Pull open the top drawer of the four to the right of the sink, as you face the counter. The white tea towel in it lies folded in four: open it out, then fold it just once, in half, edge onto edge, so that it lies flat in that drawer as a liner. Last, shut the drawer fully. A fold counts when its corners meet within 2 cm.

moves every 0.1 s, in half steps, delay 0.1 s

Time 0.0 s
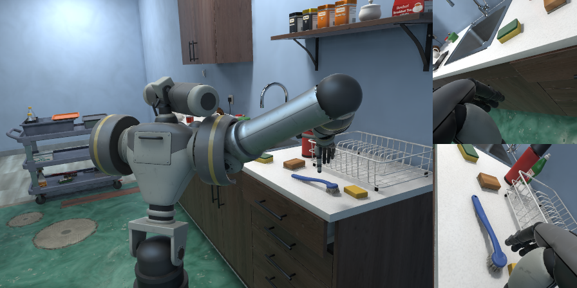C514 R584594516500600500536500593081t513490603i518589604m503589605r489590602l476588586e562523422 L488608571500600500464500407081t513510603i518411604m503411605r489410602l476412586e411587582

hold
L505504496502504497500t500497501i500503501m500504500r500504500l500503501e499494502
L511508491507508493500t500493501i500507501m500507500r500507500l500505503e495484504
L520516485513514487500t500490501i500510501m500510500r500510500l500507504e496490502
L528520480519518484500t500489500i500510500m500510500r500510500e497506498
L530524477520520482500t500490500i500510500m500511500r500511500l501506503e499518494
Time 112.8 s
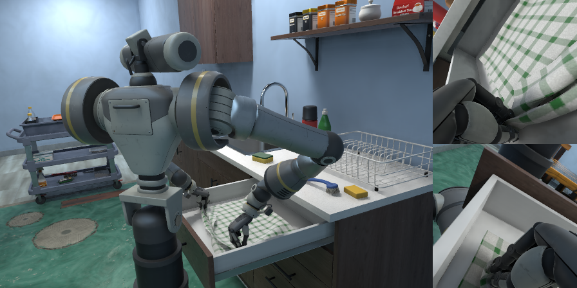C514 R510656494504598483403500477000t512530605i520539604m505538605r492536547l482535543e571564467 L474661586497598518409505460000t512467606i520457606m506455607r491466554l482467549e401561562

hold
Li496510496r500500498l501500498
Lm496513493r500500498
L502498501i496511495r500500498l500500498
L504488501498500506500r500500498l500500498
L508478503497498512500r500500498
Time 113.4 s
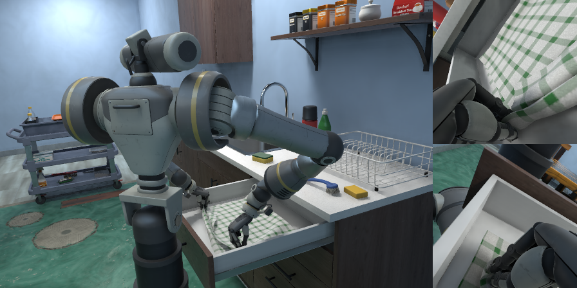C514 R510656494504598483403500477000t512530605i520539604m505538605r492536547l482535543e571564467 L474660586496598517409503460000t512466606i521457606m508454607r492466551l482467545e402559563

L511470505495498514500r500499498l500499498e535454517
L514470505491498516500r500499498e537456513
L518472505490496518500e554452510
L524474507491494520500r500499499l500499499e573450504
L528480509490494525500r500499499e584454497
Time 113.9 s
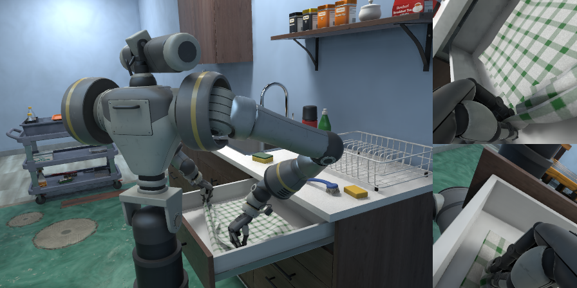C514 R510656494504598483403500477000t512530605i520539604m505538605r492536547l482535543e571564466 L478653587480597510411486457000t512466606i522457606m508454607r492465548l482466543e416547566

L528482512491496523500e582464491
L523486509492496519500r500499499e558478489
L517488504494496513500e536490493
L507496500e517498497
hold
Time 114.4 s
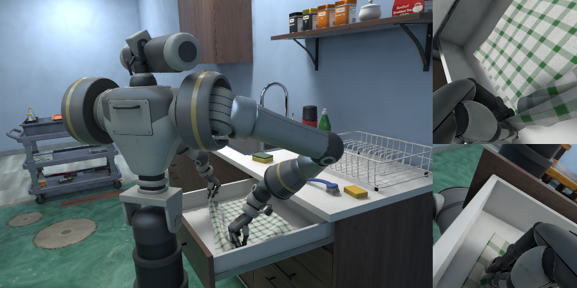C514 R510656494504598483403500477000t512530605i520539604m505538605r492536547l482535543e571564466 L483649589465594503415470456000t512466606i522457606m508454607r492464547l482465543e429541564

hold
hold
hold
hold
L500500500
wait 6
L486504495e481506504
L472510488e460514509
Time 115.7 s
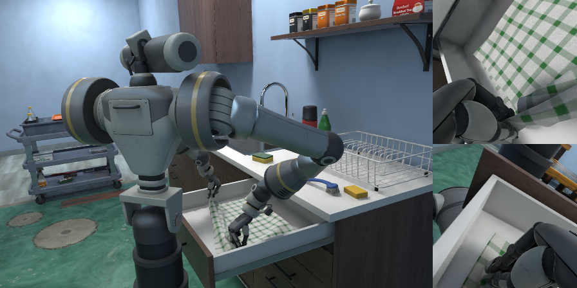C514 R510656494504598483403500477000t512530605i520539604m505538605r492536547l482535543e571564467 L483649589465594503415470456000t512466606i522457606m508454607r492464547l482465543e428542564

L465512488e453518509
L466512489e451520508
L466510489e449520504
L467512487e450524502
L477516491502502494500e455528498
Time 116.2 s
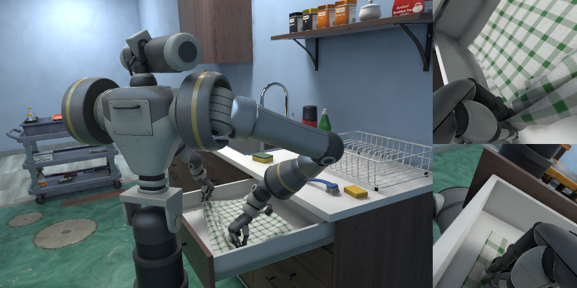C514 R510656494504598483403500477000t512530605i520539604m505538605r492536547l482535543e571564466 L474652585465594503415470456000t512466606i522457606m508454607r492464547l482465543e415547566

L486524495504502491500e462534496
L496524499505502486500e468536493
L502524501505504486500e471538490
L505518503507504486500
L507516505508504481500
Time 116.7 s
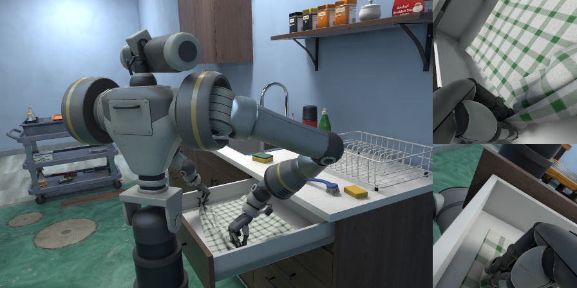C514 R510656494504598483403500477000t512530605i520539604m505538605r492536547l482535543e571564466 L472658585475597508412481457000t512466606i522457606m508454607r492464547l482465543e406557564

L507514505509504477500
L507510505508504474500
L505506503508504478500
L503504502506504485500i496510496
L502504501504502491500
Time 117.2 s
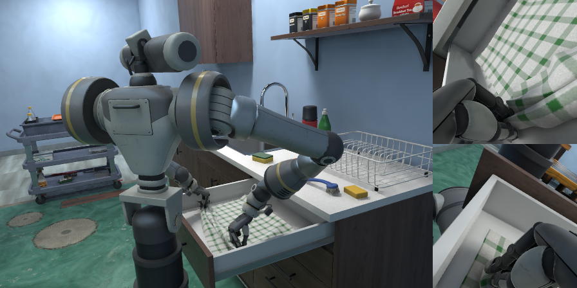C514 R510656494504598483403500477000t512530605i520539604m505538605r492536547l482535543e571564466 L474661586495599516408502460000t512466606i522457606m508454607r492464547l482465543e396567559

L500502500
hold
hold
hold
hold
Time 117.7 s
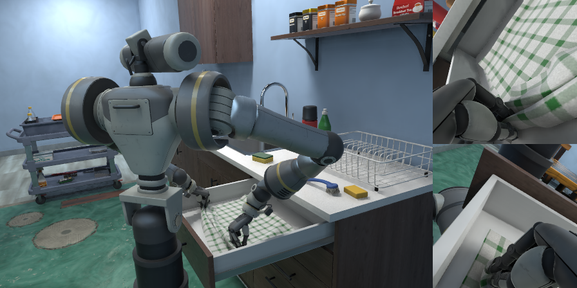C514 R510656494504598483403500477000t512530605i520539604m505538605r492536547l482535543e571564467 L474661586498599517408505460000t512466606i522458606m508454607r492464547l482465543e395568558

hold
L498502499t502480492i496507497m497510494
L495502497t501498499i499494501m498497498r500502502l501501503
L492502497t500519499i501478501m498480499r500501505l501502506
L494500498t501523500i501472500m500477499r500501507
L494500498t500525499i499476498m499481499
L494502498t500514499i497483497r500501504
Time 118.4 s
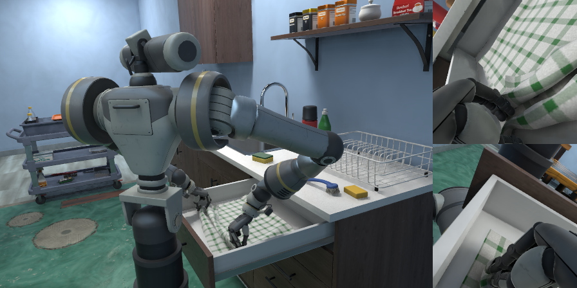C514 R510656494504598483403500477000t512530605i520539604m505538605r492536547l482535543e571564467 L473661585498599517408505460042t512486606i521432606m506432606r492466554l482467549e393569558

L494500498t500506499i498495499r500500502l500500501
L495500497i500501500r500500501l500500501
L495500497l500500501
L495500497
L494500498
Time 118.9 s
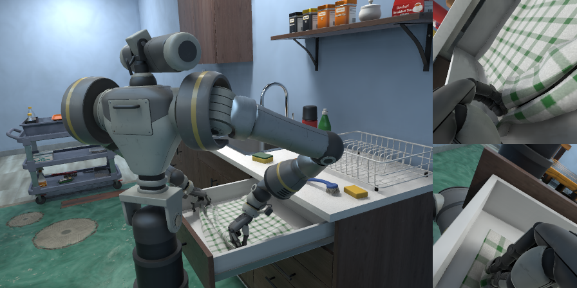C514 R510656494504598483403500477000t512530605i520539604m505538605r492536547l482535543e571564467 L471661585498599517408505460051t512492605i520428605m506429605r492466556l482467550e391569557

L494502498
L494502498
L495500497
L493500495
L493500495
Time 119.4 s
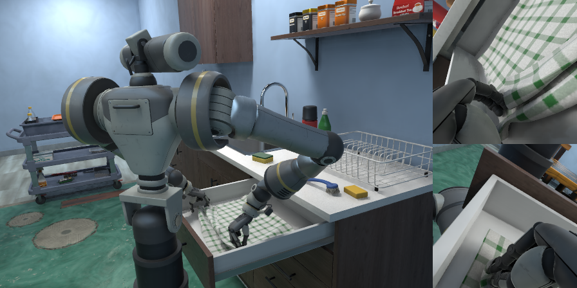C514 R510656494504598483403500477000t512530605i520539604m505538605r492536547l482535543e571564467 L470661584498599517408505460051t512492605i520428605m505429605r492466556l482467550e390569557

L494500498
L496500499
hold
hold
hold
L497500501506500499500t500497500i500505500m500503500
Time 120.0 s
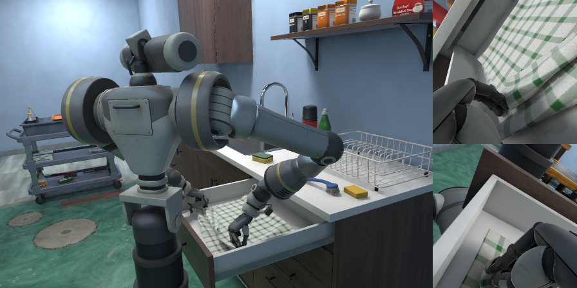C514 R510656494504598483403500477000t512530605i520539604m505538605r492536547l482535543e571564467 L469661584498599517408505460051t512492605i520428605m505429605r492466556l482467550e389569557

L497498501511502498500t500495500i500506500m500505500
L497498501512502496500m500505500
L501498503512500496500i500501501m500501500
L505498503508500498500t501492499i500504500m500503499r500500499l500500499
L511498505t500501500i500500501m499500500r499500500l500500501
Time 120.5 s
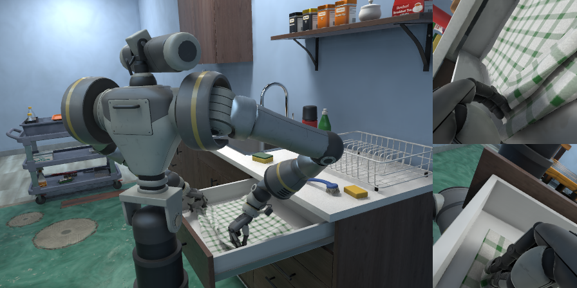C514 R510656494504598483403500477000t512530605i520539604m505538605r492536547l482535543e571564466 L468661584500597526408511462041t513487605i520434605m505434605r492466556l482467550e385573554

L513498506t500501500i500501500m500501500
L513498506i500499500m500500501l500500501
L511496505e513492509
L509494504r501500500
L509492504
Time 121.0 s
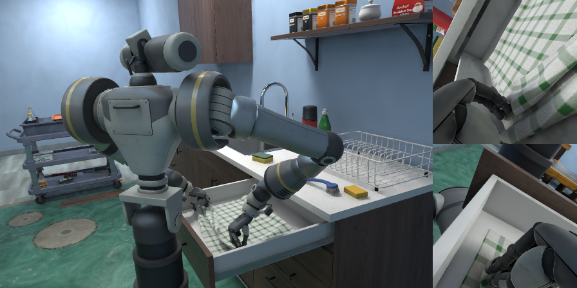C514 R510656494504598483403500477000t512530605i520539604m505538605r492536547l482535543e571564467 L472660586500596527408511462040t513487604i520435605m505435605r491466556l482467550e389572555

L511492502
L511492505
L511492505
L511494505
L511494505
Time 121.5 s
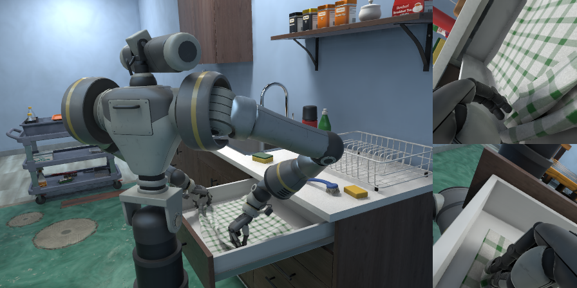C514 R510656494504598483403500477000t512530605i520539604m505538605r492536547l482535543e571564466 L475658587500596527408511462040t513487604i520435605m505435606r492466556l482467550e391571556

L511496505
L509496504
L506496502
hold
hold
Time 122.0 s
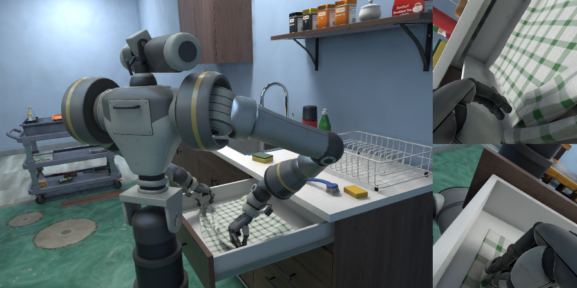C514 R510656494504598483403500477000t512530605i520539604m505538605r492536547l482535543e571564466 L477657588500596527408511462040t513487604i520435605m505435606r492466556l482467550e393570557

hold
Lt500496500i500504500m500504500
L500498500499500502500t500495500i500505500m500506500
Lt500495500i500505500m500506500
L500496500499500502500t500496500i500505500m500506500
Lt500496500i500505500m500506500
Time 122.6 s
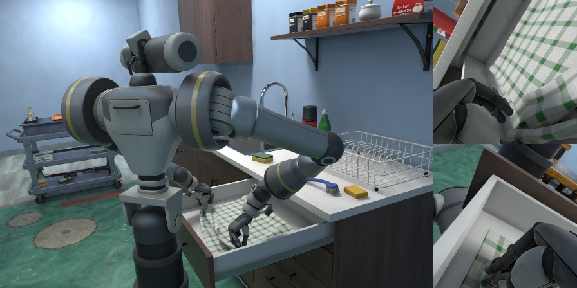C514 R510656494504598483403500477000t512530605i520539604m505538605r492536547l482535543e571564466 L477656588499597526408510462028t513482604i520441605m505442606r492466556l482467550e393569558

L500496500501498503500t500496500i500505500m500506500
L500496500499498504500t500496500i500505500m500506500
Lt500496500i500506500m500506500
L499496502499500502500t500496500i500506500m500506500
L499496502498500503500t500495500i500506500m500506500
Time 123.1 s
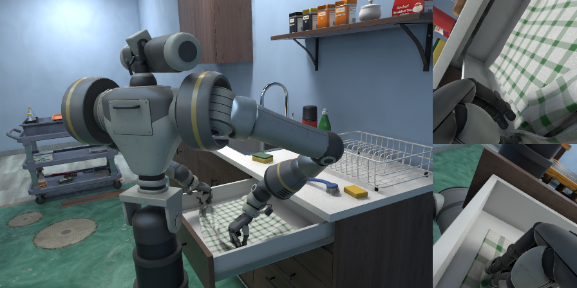C514 R510656494504598483403500477000t512530605i520539604m505538605r492536547l482535543e571564466 L477655588497597525408507461013t513476605i520449606m505451606r492466556l482467550e394567559

L499496502t500495500i500506500m500506500
L500496500499498502500t500495500i500506500m500506500
L498496499498498503500t500495500i500506499m500506499
L500496500t500495500i500507499m500505499
Lt500495500i500505499
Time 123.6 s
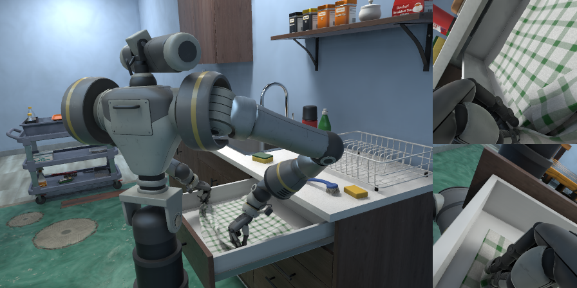C514 R510656494504598483403500477000t512530605i520539604m505538605r492536547l482535543e571564466 L476654588494597524408504460000t513469605i520459605m505460605r492466556l482467550e395565560

Lt499494500m500502500
L500498500t499493500
Lt500492499i499502499
Lt500493498i499503499m499504498l500500499
Lt501487496i498505498m499506497r500500498l500500498
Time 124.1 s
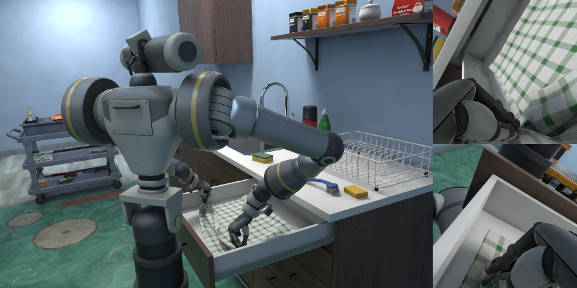C514 R510656494504598483403500477000t512530605i520539604m505538605r492536547l482535543e571564466 L476654588494597524408504460000t513466606i521461605m505460606r492466556l482467550e395565560

Lt501481493i497507497m499508495l501500498
Lt502480493m499509495r500500497l501500498
Ll501500498
Lt501481493r500500498l500500498
Lr500500498l500500498
Lr500500498l500500498
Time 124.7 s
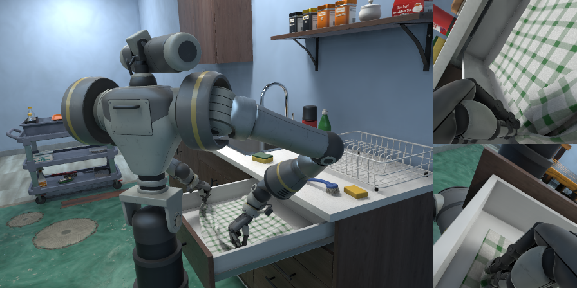C514 R510656494504598483403500477000t512530605i520539604m505538605r492536547l482535543e571564466 L476654588494597524408504460000t513463605i521461605m504462606r492466552l482467547e395565560

Lm500508495r500500498
Lr499500498l500499498
Lt500501500i499498501m501497500r499499499l500499500
Lm501496500r500499502l500500502
Lt500500499r500500504l500500504
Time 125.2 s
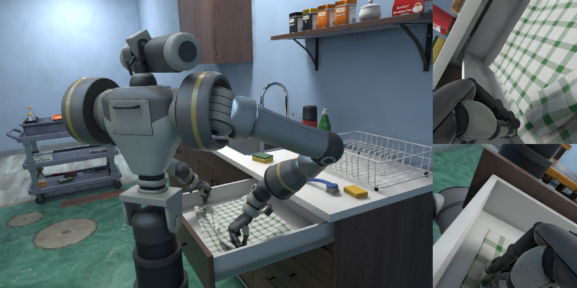C514 R510656494504598483403500477000t512530605i520539604m505538605r492536547l482535543e571564466 L476654588494597524408504460000t513464606i521458606m505459606r492466550l482466545e395565560

Lr500500504l500501504
Lt500495498i499502499m500502499
Lt500493498i499503499m500503499r500500501l500500501
Lt501490497i499504499m500504498r500500499l500499499
Lt500492497m500503498r500500498l501499498
Lt500497499i499502499m500501499r500500499
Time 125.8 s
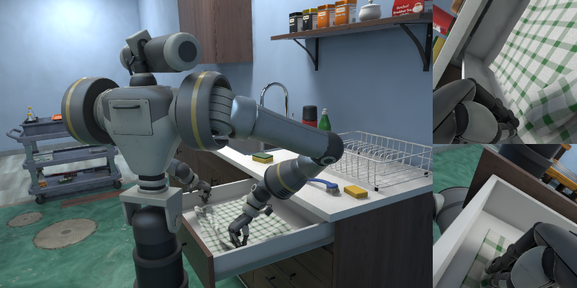C514 R510656494504598483403500477000t512530605i520539604m505538605r492536547l482535543e571564466 L476654588494597524408504460000t513463605i520458606m505459605r492466553l482467548e395565560

Lt500498499r500500501l500501500
Lt500496499l500501501
hold
Lt500494498
Lt500495499
hold
Ll500500501
L502504501499498504500t500496499m500501500
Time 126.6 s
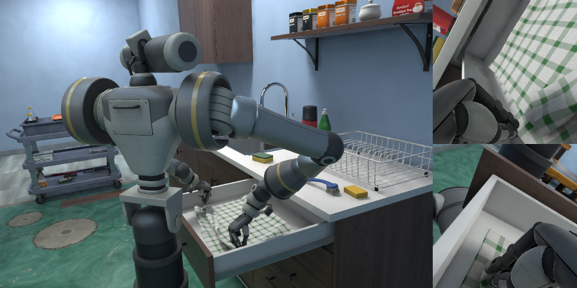C514 R510656494504598483403500477000t512530605i520539604m505538605r492536547l482535543e571564466 L476654588494597524408504460000t512465605i520460605m505459605r492466554l482467548e395565560

L505508503497498508500t500497499r500500501
L508510503497498508500i500499500m500501500
L506510502496498509500t500498499m500500499
L506512502496498509500
L507512505497498508500t501496498m500501499
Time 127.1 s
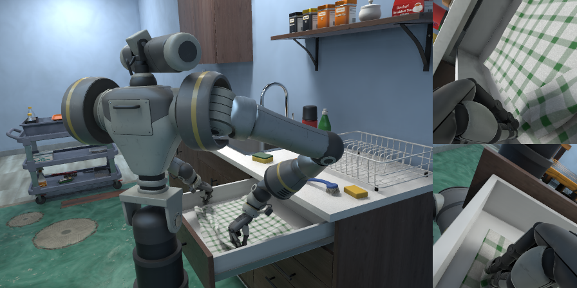C514 R510656494504598483403500477000t512530605i520539604m505538605r492536547l482535543e571564466 L478656589487597521409497459000t512465605i519460605m506458605r492466555l482467549e402564561

L504512501t501493498i500501500m500502500
L500512500t501492497i500502499m499503499r500500499
L498512499t501492497r500500498l500499499
L500510500501500496500t501493498
L501508498t502483494i497508497m499509496r500500498l501500498
